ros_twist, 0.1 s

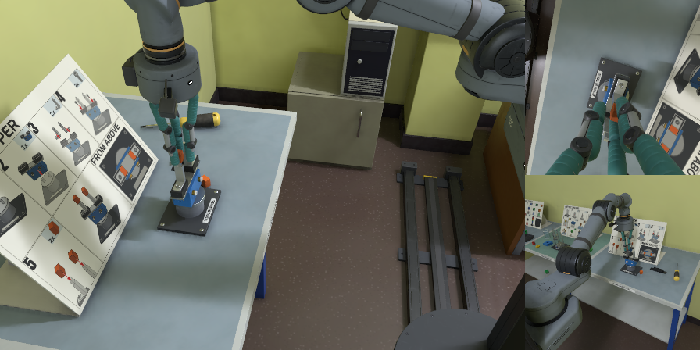R 716 64 176, 0 -1 -100, 49 87 -1, 17. Base. Camera 436 707 733, 15 -73 -67, -98 -19 -1

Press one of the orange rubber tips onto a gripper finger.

twist: {linear: {x: -0.002, y: 0.001, z: -0.007}, angular: {x: 0.00, y: 0.00, z: 0.00}}
gripper: {position: 0.007}
cmd_vel: {linear: {x: 0.000, y: 0.000}, angular: {z: 0.00}}
